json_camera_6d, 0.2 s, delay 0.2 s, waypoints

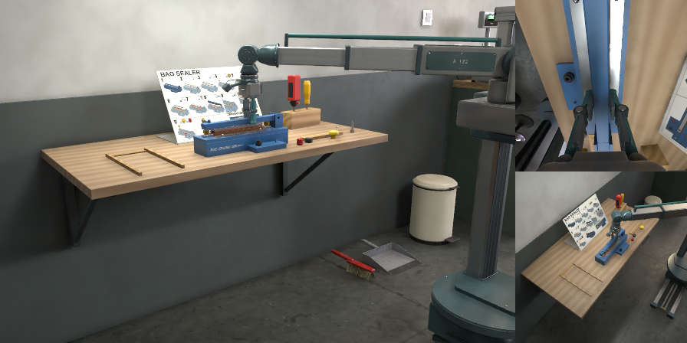R -29 -190 1786, 1 96 27, -57 -22 79, 23. Base. Camera 1227, -1 -96 -27
{"arm": {"position": [-0.029, -0.190, 1.786], "rotation": [-0.821, 0.162, -0.548, -0.571, -0.220, 0.791], "gripper": 0.023}, "base": [0.000, 0.000, 0.000]}

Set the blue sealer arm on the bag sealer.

{"arm": {"position": [-0.029, -0.190, 1.786], "rotation": [-0.821, 0.158, -0.549, -0.571, -0.220, 0.791], "gripper": 0.038}, "base": [0.001, 0.000, 0.000]}
